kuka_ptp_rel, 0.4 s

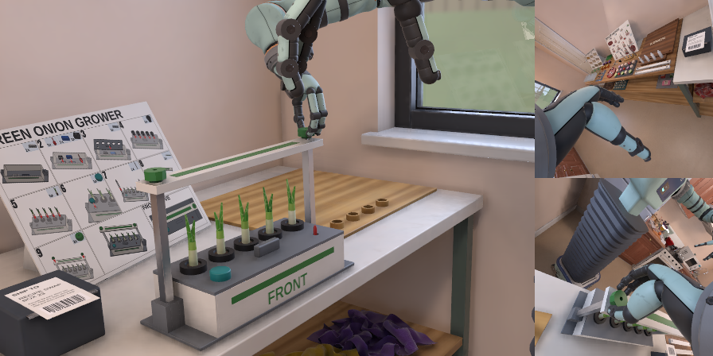R joints 30 94 -45 81 -81 108 30, 324 -496 239, 1 1 -100, -27 96 1, 30, tips 14 18 104, 21 59 104, 3 61 105. L joints 91 59 -70 118 98 -101 112, 458 113 383, 0 0 -100, -100 0 0, 81, tips 13 10 103, 18 -89 104, 3 -90 105. Torso joints 405. Base. Camera 613 518 421, -20 -95 -25, -97 22 -5

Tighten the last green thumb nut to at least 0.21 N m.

R: PTP_REL {A1 19.51, A2 -5.63, A3 -17.95, A4 0.77, A5 -30.86, A6 25.07, A7 -47.18}
R: GRIP(35.2)
R: SET_thumb({thumb_x -0.3, thumb_y 1.6, thumb_z 0.7})
R: SET_index({index_x 0.0, index_y 0.1, index_z 0.7})
R: SET_middle({middle_x 1.6, middle_y -0.8, middle_z 0.0})
L: PTP_REL {A1 0.18, A2 -0.10, A3 -0.07, A4 0.12, A5 0.12, A6 -0.17, A7 0.30}
